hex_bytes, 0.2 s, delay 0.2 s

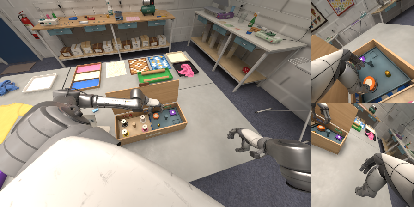R 425 576 167, -1 100 -7, 1 7 100, 51, tips 13 17 134, 25 85 135, 6 85 135, -11 43 71. L 7 686 434, 9 99 -6, -96 7 -26, 57, tips 13 -14 134, 25 -87 135, 7 -87 135, -11 -43 71. Base. Head 30 53. Camera 826, 0 80 60, 100 0 0

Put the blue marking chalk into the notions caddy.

800800800800800800824800800800800800800800800800800800800800800800800800800740800800800800800800800800800800800800800800800800800
